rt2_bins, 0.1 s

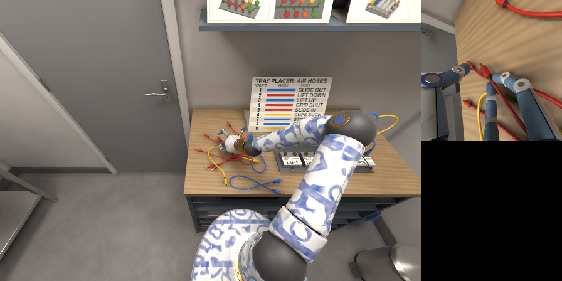R 595 86 31, 64 42 -64, -53 -35 -77, 31, tips 0 -49 147, 10 5 148, -10 5 148. Base. Head 0 50. Camera 17 150 733, 64 0 -77, 0 -100 0

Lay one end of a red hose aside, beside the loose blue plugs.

0 128 128 128 128 128 128 206 128 128 128 128 128 128 128 128 128 128 128 128 128 128
